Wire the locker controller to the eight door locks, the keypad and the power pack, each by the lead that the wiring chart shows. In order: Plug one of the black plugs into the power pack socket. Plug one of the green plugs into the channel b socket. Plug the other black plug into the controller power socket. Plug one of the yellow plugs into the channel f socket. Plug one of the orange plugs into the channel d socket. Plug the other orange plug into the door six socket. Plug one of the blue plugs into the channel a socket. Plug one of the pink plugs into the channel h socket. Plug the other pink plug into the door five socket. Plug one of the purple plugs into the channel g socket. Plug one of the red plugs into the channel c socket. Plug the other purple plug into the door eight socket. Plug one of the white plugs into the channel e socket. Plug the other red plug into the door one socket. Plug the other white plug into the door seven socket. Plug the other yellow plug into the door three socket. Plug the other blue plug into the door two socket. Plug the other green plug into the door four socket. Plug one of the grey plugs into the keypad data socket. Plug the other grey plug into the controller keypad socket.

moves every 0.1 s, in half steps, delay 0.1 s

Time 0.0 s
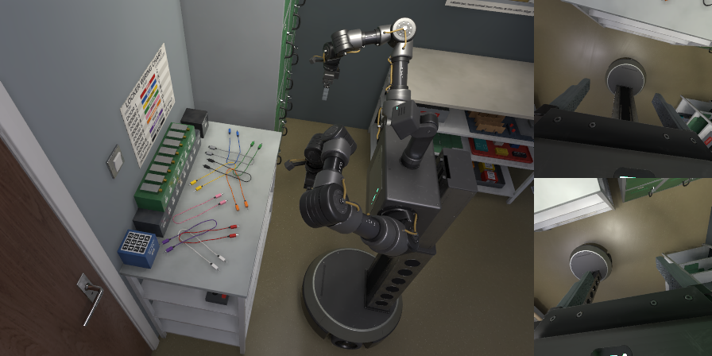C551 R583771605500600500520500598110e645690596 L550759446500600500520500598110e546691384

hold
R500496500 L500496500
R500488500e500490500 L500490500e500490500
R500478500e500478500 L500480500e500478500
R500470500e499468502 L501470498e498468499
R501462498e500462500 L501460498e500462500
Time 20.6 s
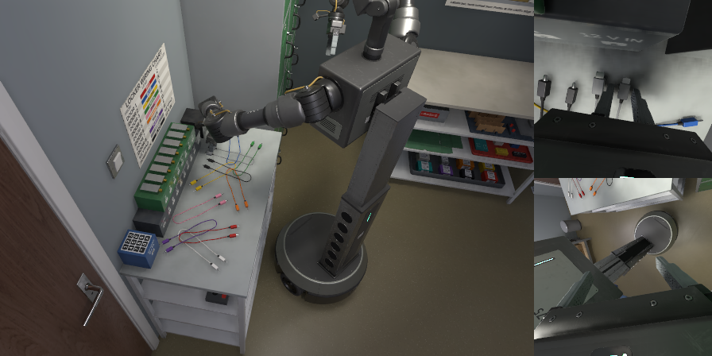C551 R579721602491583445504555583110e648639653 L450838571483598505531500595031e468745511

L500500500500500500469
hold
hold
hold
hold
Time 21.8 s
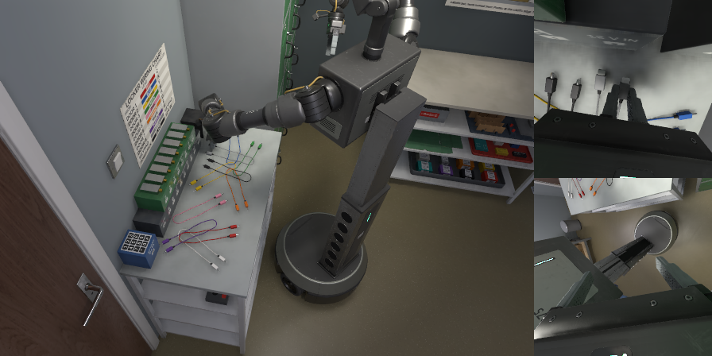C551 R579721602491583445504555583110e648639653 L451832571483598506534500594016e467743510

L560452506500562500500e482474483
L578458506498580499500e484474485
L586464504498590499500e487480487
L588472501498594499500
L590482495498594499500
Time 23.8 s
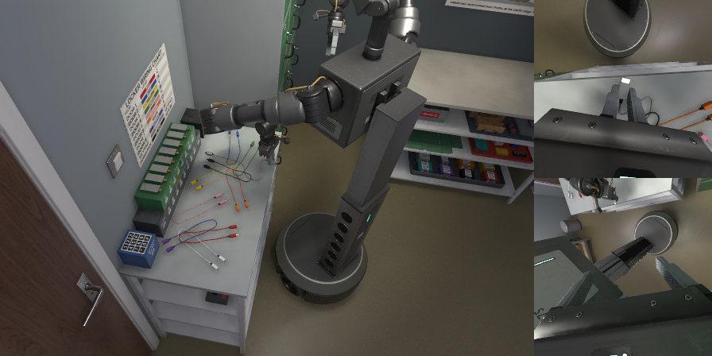C551 R579720602491583445504555583110e648639653 L522823535515599492448501414016e463735510

L485524399500594500500
L474522394500590500500
L463522399499576502500
L458524408499562502500
L459526428500544500500
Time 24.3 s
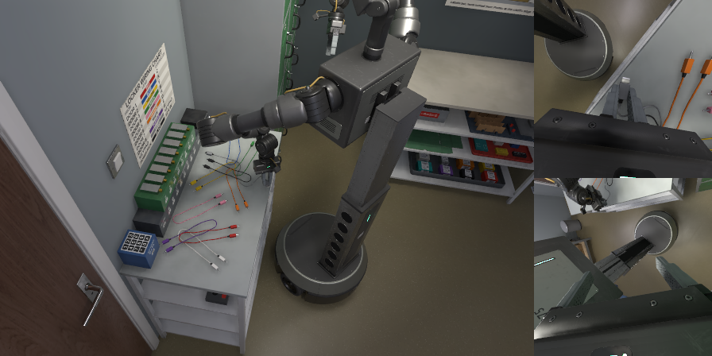C551 R579721602491583445504555583110e648639653 L515830508504598483403500477016e462738496

L465528448500530500500
L477528470500516500500
L491526489500506500515
L498516499500502500512
hold
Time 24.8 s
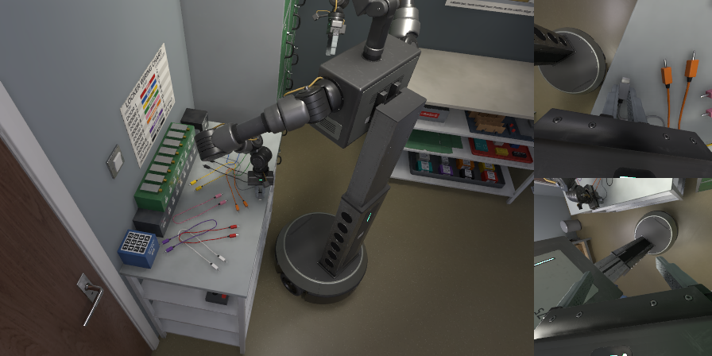C551 R579721601491583445504555583110e648639653 L508837498500598482400500497016e462738481

hold
L500496500
L500480500
L499464502
L499454502
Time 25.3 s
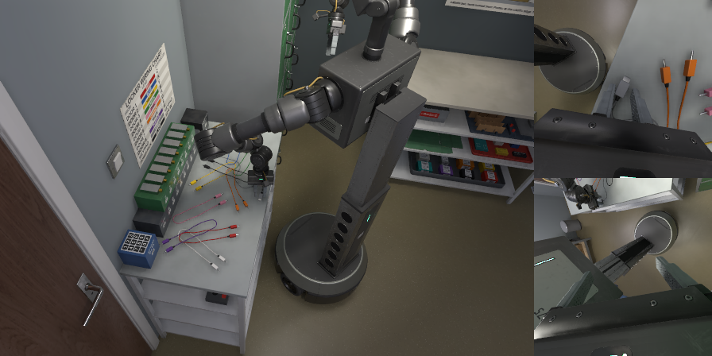C551 R579721601491583445504555583110e648639653 L509834498501598482400500497028e462738480

L500454500
L501472498500500500500
L499490497
hold
hold
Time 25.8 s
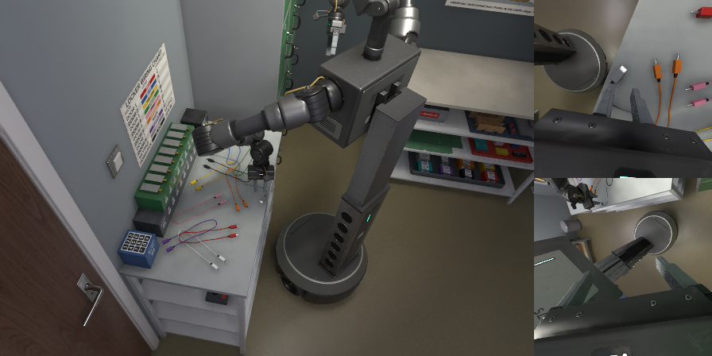C551 R579721602491583445504555583110e648639653 L508827498501598483400500497028e460733481

hold
hold
L496490507500488500503
L487480516498470499500
L472482525496446499500
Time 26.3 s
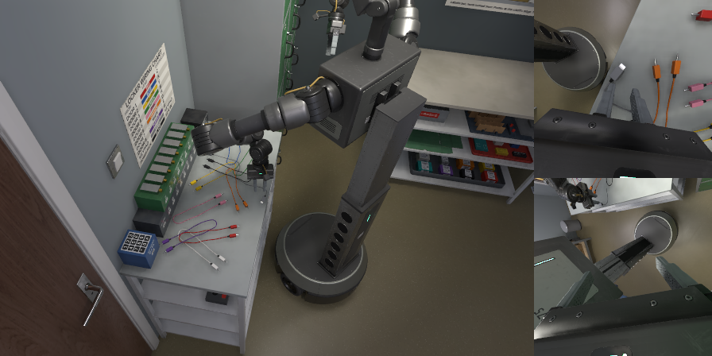C551 R579721602491583445504555583110e648639653 L508825499502598482400500490031e460732481

L460488531496426499495
L456492538497414498500
L455496540496410495500
L455498540496408495500
L456498538496408495500
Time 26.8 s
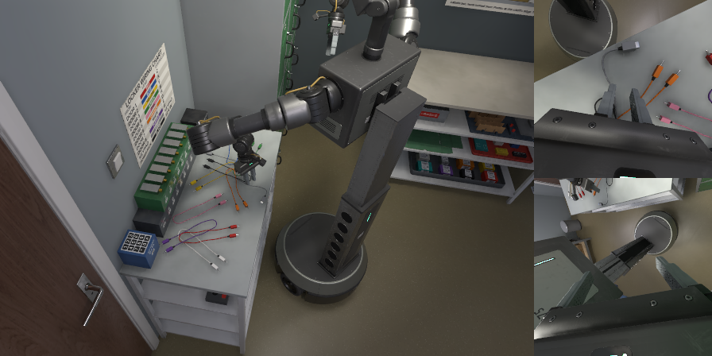C551 R579721602491583445504555583110e648639653 L497823508517597485433500425026e458725475

L458500535498408496500
L459500533499408494500e505488467
L459500533499410494500e504486469
L457500536501410496500
L459500537503410495500
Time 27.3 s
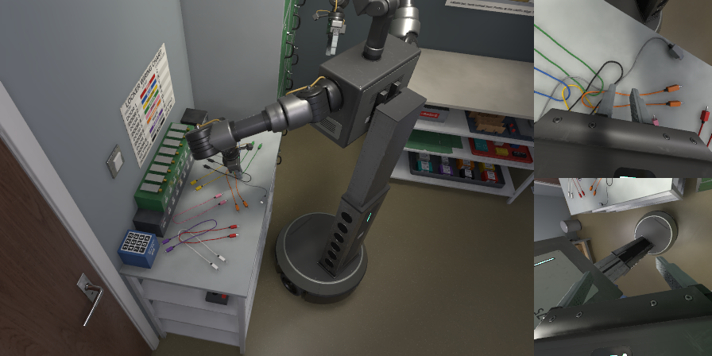C551 R579721602491583445504555583110e648639653 L485823518527596503514500401026e459721467

L457498539503408495500
L457498539503408495500
L456500538505408496500
L456502538506408499500
L459502537506408499500e506506492
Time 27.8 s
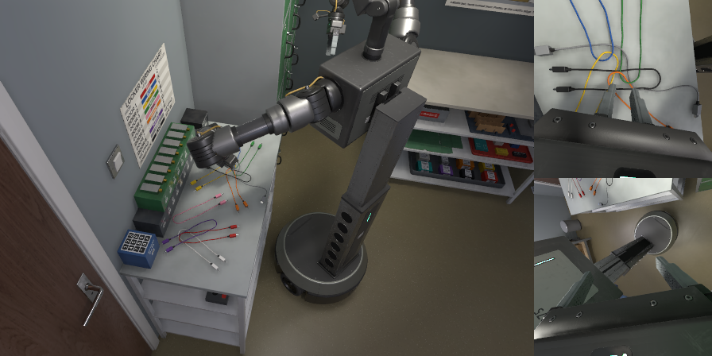C551 R579721602491583445504555583110e648639653 L473823528518594528585500447026e461722459

L460502538506408499500
L459500537506408499500
L457500539506410502500
L456500538506410502500
L457502539506408502500
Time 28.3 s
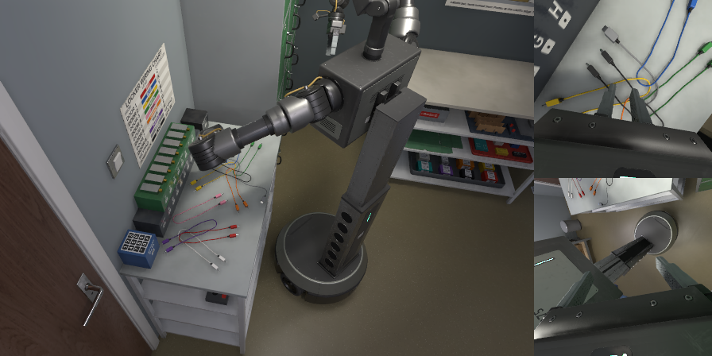C551 R579721601491583445504555583110e648639653 L462823539489593536595500530026e462725459

L459504537505410503500e493530562
L462506535504418505500
L467506531502430504500
L477510523501450503500
L484512513501472503500
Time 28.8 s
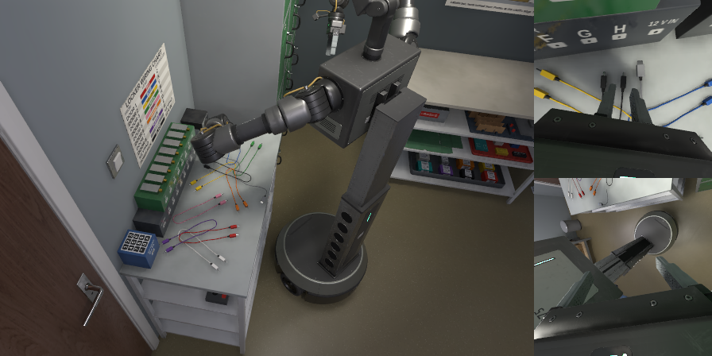C551 R579721602491583445504555583110e648639653 L451825548464591521550499587026e461734475

L492508504499488502500
hold
hold
hold
L502500501
hold
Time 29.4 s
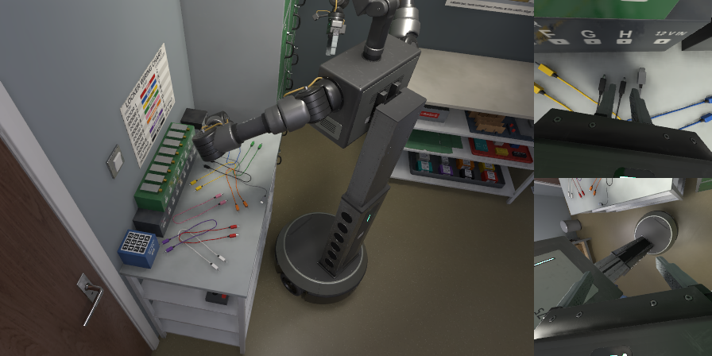C551 R579721601491583445504555583110e648639653 L450826549462591518542500591026e462736480

hold
hold
L498518499500498500500
L498534499
L500542500
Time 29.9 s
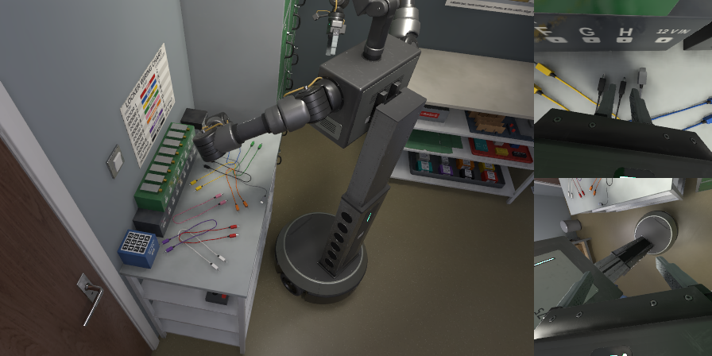C551 R579721601491583445504555583110e648639653 L450829549462591517542500591026e462737480

L500540500
L499530502
L499516502502500501474e501502506
hold
L500500500
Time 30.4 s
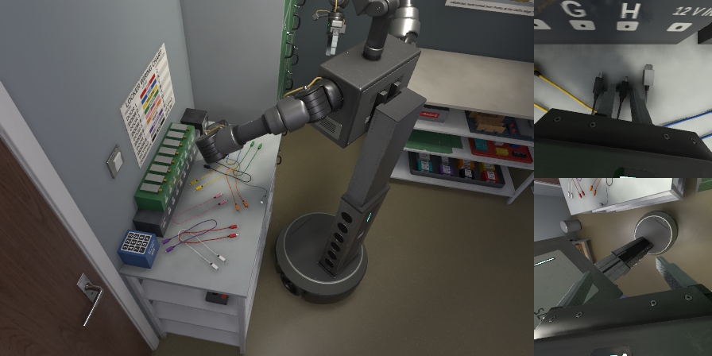C551 R579720602491583445504555583110e648639653 L450837550461590518541500591022e464741482

hold
L501498498
L502482501
L500464507500498500500
L500446526500496500500
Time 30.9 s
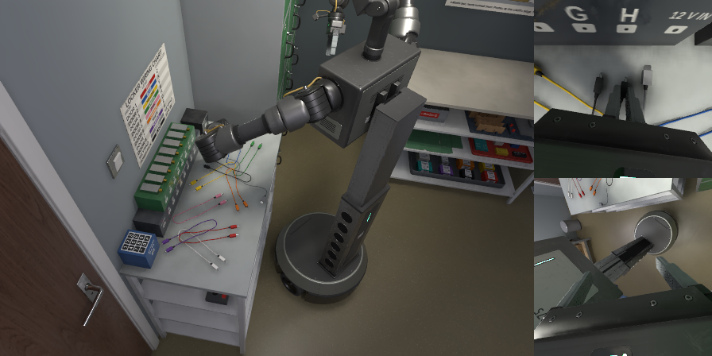C551 R579721602491583445504555583110e648639653 L450834550461590518541500591011e464740481

L502440547498494499500
L507452577498490499500
L509468602499484502500e507506617
L510484619499482502500e520508637
L508492625500482500500
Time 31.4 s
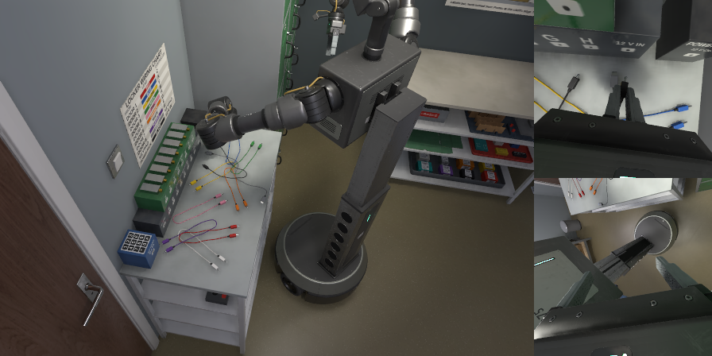C551 R579720601491583445504555583110e648639653 L451822568460590514533500595011e463739497

L509496624500482500500
L507500613500484500500
L494506589500488500500
L480514559500492500500
L474516533502496501500
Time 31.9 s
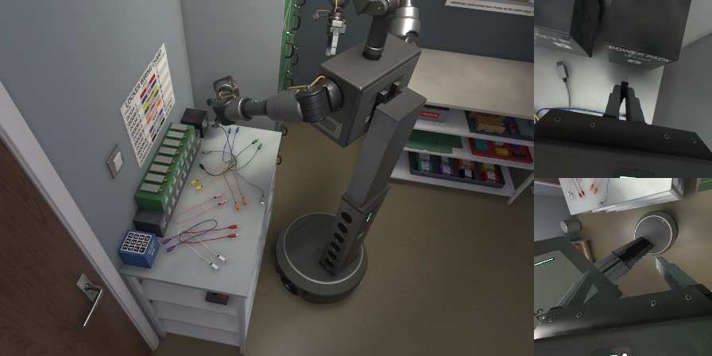C551 R579721602491583445504555583110e648639653 L451823597459591507519500598011e474740531

L475514512
L484508502
hold
hold
hold
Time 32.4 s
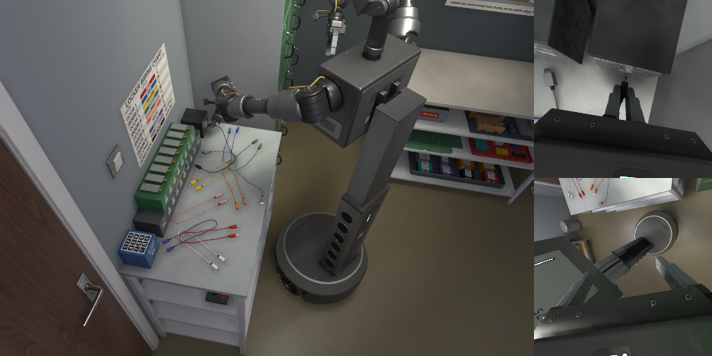C551 R579721601491583445504555583110e648639653 L447825600459591508518500598011e476740536

hold
hold
hold
hold
L498502496499500504500
L497504493502500508500
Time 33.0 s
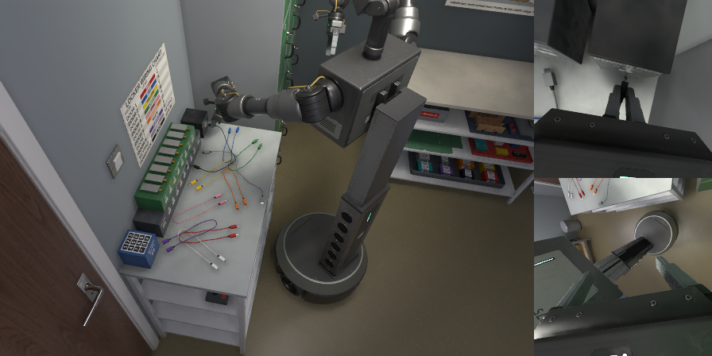C551 R579721602491583445504555583110e648639653 L447825600458591508518500598011e476740536

L493504496
L486502500
L483500503
L483500503
L482500502
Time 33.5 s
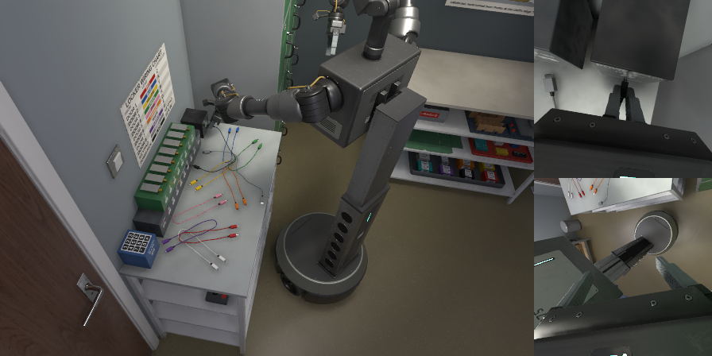C551 R579721601491583445504555583110e648639653 L445826599455589508518500598011e476740535

L474500502
L470502502
L473506501
L479506498
hold
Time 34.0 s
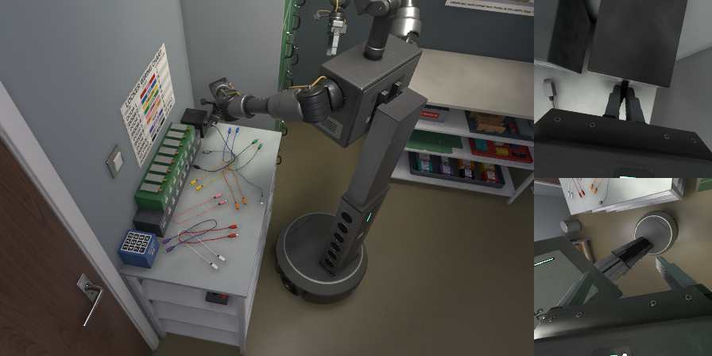C551 R580720601491583445504555583110e648639653 L443826600456589508518500598011e476739536

L487506498
L495506497
L498508496e497498501
L501508496
hold
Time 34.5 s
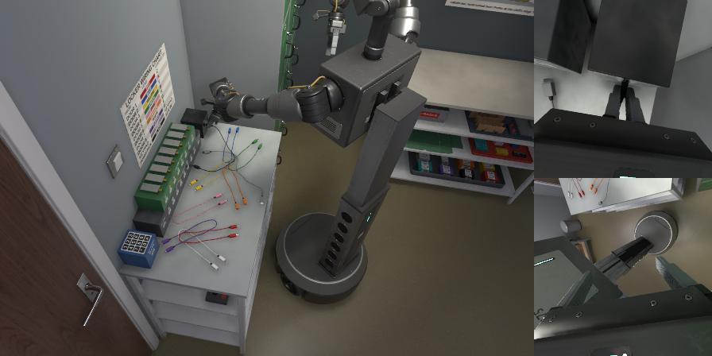C551 R579721602491583445504555583110e648639653 L443826600455589509518499598011e476739536

hold
hold
hold
hold
hold
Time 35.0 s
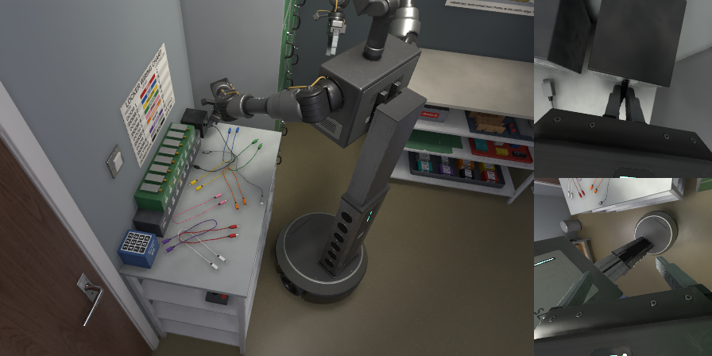C551 R579721602491583445504555583110e648639653 L443826600454589509518499598011e476739535

L501508496498500499515
hold
hold
L500500500
L504492501
L511478498500502500500
